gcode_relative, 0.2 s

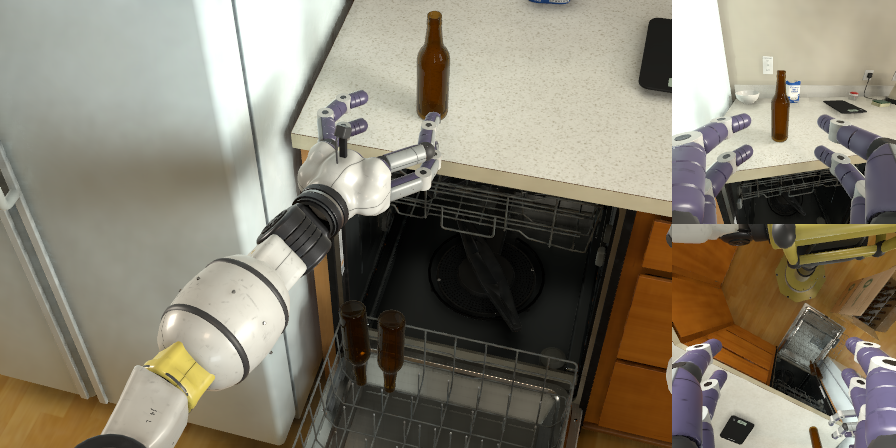R 398 -244 1322, 0 0 -100, 11 99 0, 202, tips 29 -117 235, 29 116 235, -29 116 235, -29 -116 235. L 1013 -1 1045, 65 -75 -14, -75 -66 2, 109, tips 29 68 235, 29 -67 234, -29 -68 234, -29 67 234. Camera -175 481 2261, 63 -19 -75, -35 -94 -5

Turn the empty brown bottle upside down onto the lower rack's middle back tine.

T1 G91 G1 X0.1 Y0.1 Z0.0
T2 G91 G1 X21.8 Y-19.1 Z-18.1 A-2.2 B-3.3 C-0.4 S110.0
